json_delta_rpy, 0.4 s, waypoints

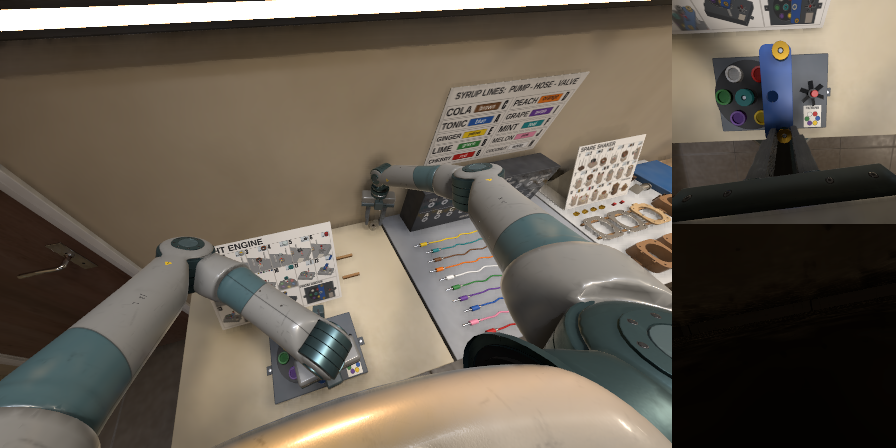R 712 -370 52, 0 0 -100, -34 -94 0, 48. L 216 -32 135, 0 0 -100, 10 -100 0, 25. Base. Camera 132 -25 814, 62 -18 -77, -28 -96 0

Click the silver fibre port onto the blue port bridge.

{"right": {"position": {"x": -0.9, "y": 0.4, "z": 1.0}}, "left": {"position": {"x": -1.5, "y": 2.0, "z": 0.5}, "rotation": {"roll": 0.3, "pitch": 0.0, "yaw": -55.6}, "grip": 0.12}, "base": {"forward": 0.4, "left": 0.0, "turn_left": 0.0}}
